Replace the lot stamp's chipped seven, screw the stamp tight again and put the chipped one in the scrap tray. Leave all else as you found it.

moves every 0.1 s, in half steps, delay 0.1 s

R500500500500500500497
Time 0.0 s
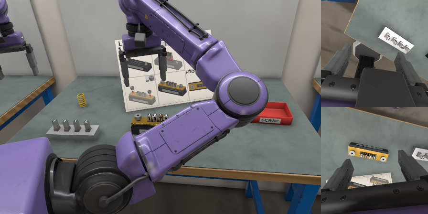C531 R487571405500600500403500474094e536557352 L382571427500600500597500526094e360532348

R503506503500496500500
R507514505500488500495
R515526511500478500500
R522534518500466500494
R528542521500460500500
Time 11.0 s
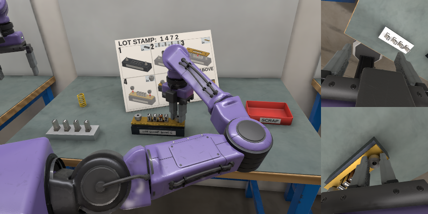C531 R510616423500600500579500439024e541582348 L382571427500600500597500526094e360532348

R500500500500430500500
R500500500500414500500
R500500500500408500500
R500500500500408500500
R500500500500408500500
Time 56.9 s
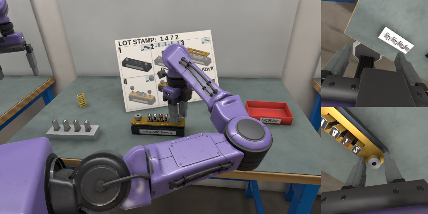C531 R510616423500600499572500569038e541582348 L383571427500600500597500526094e360532348

R500498500500582500500
R500500500500582500500
R500500500500582500500
R500500500500582500500
R499500498500582500500
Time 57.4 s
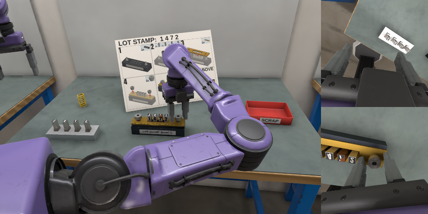C531 R510616423500600499598500519038e541582348 L383571427500600500597500526094e360532348

R497500500500582500500
R497500500500582500500
R500500500500582500500
R500500500500582500500
R500500500500584500500
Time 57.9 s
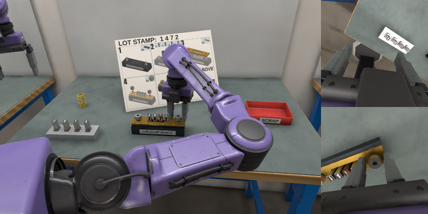C531 R510616423499600500593501462038e541582348 L383571427500600500597500526094e360532348

R500500500500584500500
R500498500500584500500
R500498500500582500500
R500500500500582500500
R500500500500582500500
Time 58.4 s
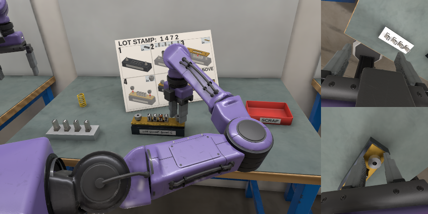C531 R510615423499600500556501417038e541582347 L383571427500600500597500526094e360532348

R500500500500582500500
R500500500500582500500
R499500498500582500500
R499500498500582500500
R499500498500584500500
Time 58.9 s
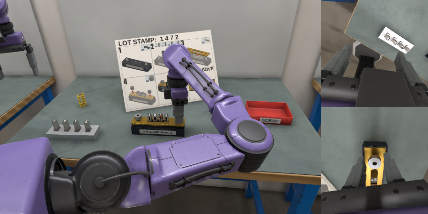C531 R510616423499600501502501400038e541582347 L383571427500600500597500526094e360532348

R500500500498584501500
R500498500498582501500
R500498500500572500500
R500498500500548500500
R500500500
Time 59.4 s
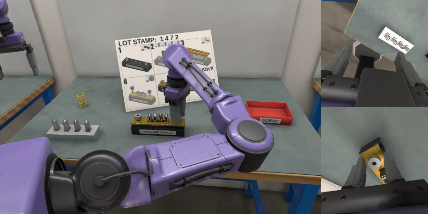C531 R510616423499600501448500415038e541582347 L383571427500600500597500526094e360532348

hold
hold
hold
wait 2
R500500500500500500497
R500500500500500500497
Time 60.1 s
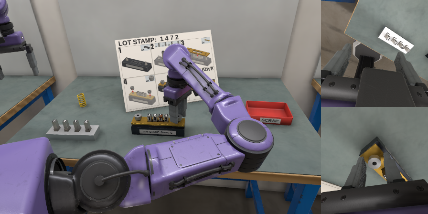C531 R510616423499600501439500421038e541582347 L383571427500600500597500526094e360532348

R500500500500500500497
R500500500500500500497
R499498498500500500497
R499498498500500500497
R499498498500500500497
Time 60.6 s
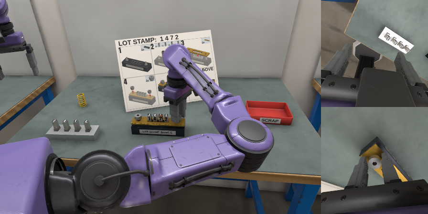C531 R510616423499600501439500421029e541582347 L383571427500600500597500526094e360532348

R500500500500500500497
R500500500500500500497
R500500500500500500497
R500500500500500500497
hold
R500500500500500500497
R500500500500500500497
R500500500500500500497
R500500500500500500497
R500500500500500500497
R500500500500500500497
R500500500500500500497
R500500500500500500497
R500500500500500500497
R500500500500500500497
R500500500500500500497
R500500500500500500497
R500500500500500500497
R500500500500500500497
R500500500500500500497
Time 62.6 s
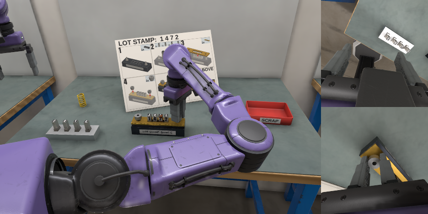C531 R510615423499600501439500421024e541582347 L382571427500600500597500526094e360532348

R500500500499500498497
R500500500499500498497
R500500500500500500497
R500500500500500500497
R500500500500500500497
R500500500500500500497
R500500500500498500497
R500500500500484500497
R500500500500466500497
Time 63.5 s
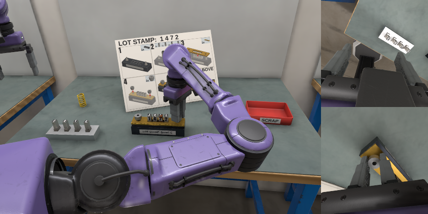C531 R510615423500600501439500421024e541582347 L382571427500600500597500526094e360532348

R500500500500450500497
R500500500500442500497
R500500500500438500497
R500500500500440500497
R500500500500454500497
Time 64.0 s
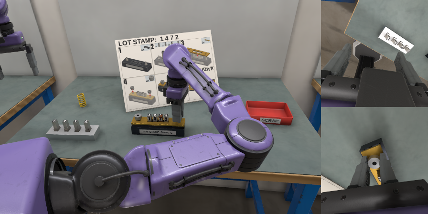C531 R510615423499600500470500404024e541582347 L382571427500600500597500526094e360532348

R500500500500472500497
R500500500500488500497
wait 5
R500498500
hold
hold
R500496500500500500497
R500496500500500500497
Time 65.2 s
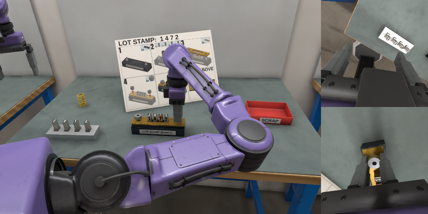C531 R510615423499600500486500401024e541582347 L383571427500600500597500526094e360532348

R500500500500500500497
R500500500500500500497
R500500500500500500497
R500500500500500500497
R500500500500500500497
R500500500500500500497
R500500500500500500497
R500500500500500500497
R500500500500500500497
R500500500500500500497
R500500500500500500497
R500500500500500500497
R500500500500500500497
R500500500500500500497
R500500500500500500497
R500500500500500500497
R500500500500500500497
R500500500500500500497
R500500500500500500497
R500500500500500500497
R500500500500500500497
R500500500500500500514
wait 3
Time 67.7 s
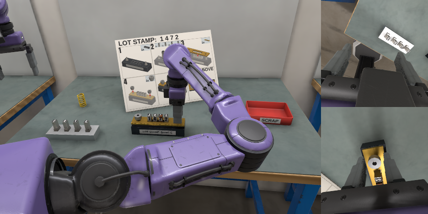C531 R510616423499600500486500401038e541582347 L383571427500600500597500526094e360532348

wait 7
R500498500500500500497
R500498500500500500497
R500500500500500500497
hold
R500500500500500500497
hold
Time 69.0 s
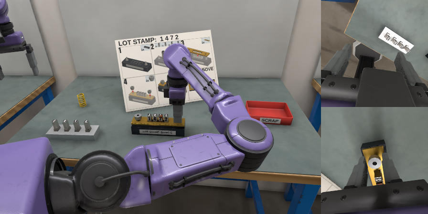C531 R511615423499600500486500401033e541582347 L383571427500600500597500526094e360532348

R499500498500500500497
hold
R499500498500500500497
hold
R500498500500500500497
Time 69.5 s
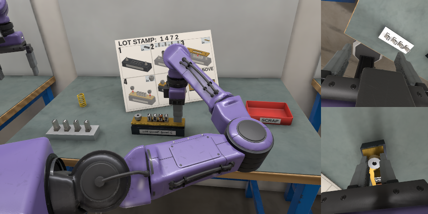C531 R510616423499600500486500401025e541582347 L383571427500600500597500526094e360532348

hold
R500498500500500500497
R500498500500500500497
R500498500500500500497
R500498500500500500497
R500498500500500500497
R500498500500500500497
R500498500502500499497
R500498500502500499497
R500498500500500500497
R500498500500500500497
R500498500500500500497
R500500500500498500497
R500500500500498500497
R500500500500500500497
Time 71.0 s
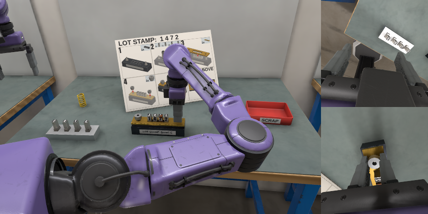C531 R510616423499600500486500401024e541582347 L383571427500600500597500526094e360532348

R500500500500500500497
R500500500500500500497
R500498500500500500497
R500498500500500500497
R500498500500500500497
R500498500500492500497
R500498500500480500497
R500498500502468499497
R500498500502462499497
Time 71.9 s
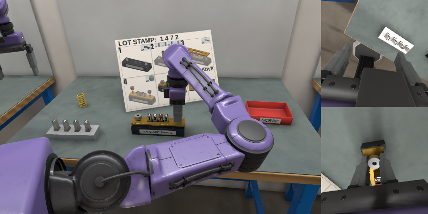C531 R510616423499600500490500401024e541582347 L383571427500600500597500526094e360532348

R500498500502458499497
R500498500500458500497
R500498500500458500497
R500498500500458500497
R500498500502458499497
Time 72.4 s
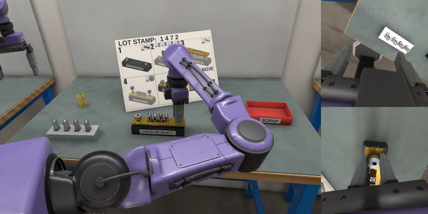C531 R510616423499600500518500402024e541582347 L383571427500600500597500526094e360532348

R500498500502460499497
R500498500500460500497
R500500500500460500497
R500500500500458500497
R500500500502458499497
